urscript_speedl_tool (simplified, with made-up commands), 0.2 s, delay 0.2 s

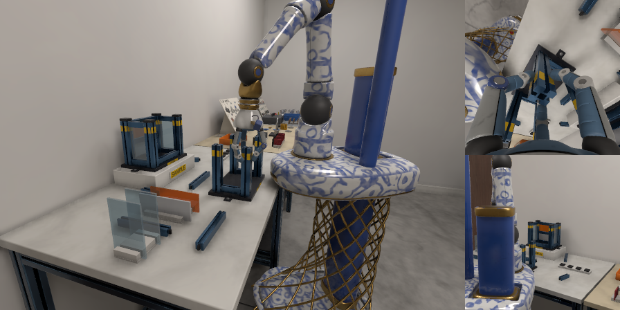R 46 211 717, -2 100 1, -96 -3 29, 29, tips 0 -22 146, 20 11 147, -21 11 147. Base. Camera 355, 0 28 96, 100 -1 0

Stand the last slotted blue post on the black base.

speedl(in_tool([0.000, 0.000, 0.002, 0.00, 0.00, 0.00]), a=5)
rq_move(202)
set_thumb([0.000, 0.005, -0.012])
set_index([0.021, 0.009, 0.008])
set_middle([-0.037, 0.003, 0.014])
set_base([0.000, 0.000, 0.00])
